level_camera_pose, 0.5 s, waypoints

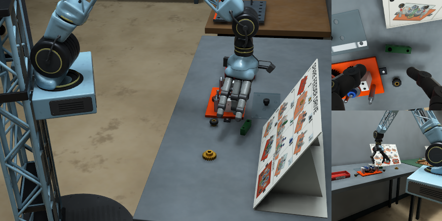R 211 860 1522, -2 100 0, -42 -1 -91, 80, tips 0 -53 175, 30 122 159, 0 51 178, -30 122 159. Camera 949, -2 50 86, 100 5 0
R553715631498600500458499409080t500500500i500500500m500500500r500500500

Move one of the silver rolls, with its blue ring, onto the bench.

R543710656494600503463500407081i500502499m500501500r500504497
